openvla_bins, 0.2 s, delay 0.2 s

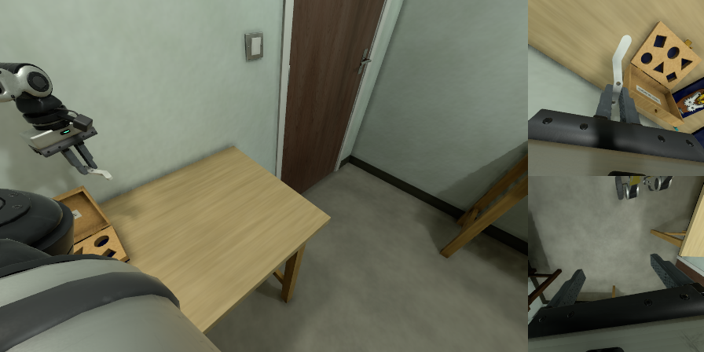R 392 79 23, 0 75 66, -82 -38 42, 110. L -455 -23 522, 0 75 67, -44 60 -67, 13. Base. Head 34 42. Camera 541, 0 -75 -66

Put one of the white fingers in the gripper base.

128 128 128 128 128 128 255 128 128 128 128 128 128 0 95 128 122 128 128
